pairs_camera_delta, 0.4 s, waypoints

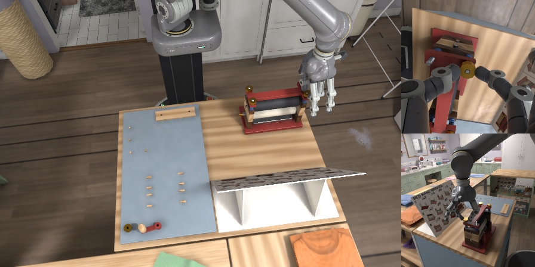R 389 -154 1097, 4 54 84, 30 79 -53, 21, tips 0 -24 175, 30 95 176, 0 20 177, -30 96 176. Base. Camera 1055, -4 -54 -84

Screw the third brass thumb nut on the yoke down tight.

position x=-1 y=+1 z=+0 rotation rx=+2.2 ry=+26.2 rz=+40.5 grip=-15 thumb thumb_x=+0 thumb_y=+10 thumb_z=-4 index index_x=+0 index_y=+0 index_z=+0 middle middle_x=+0 middle_y=-15 middle_z=-6 ring ring_x=+0 ring_y=-1 ring_z=+1 | base forward=+0 left=+0 turn_left=+0.0
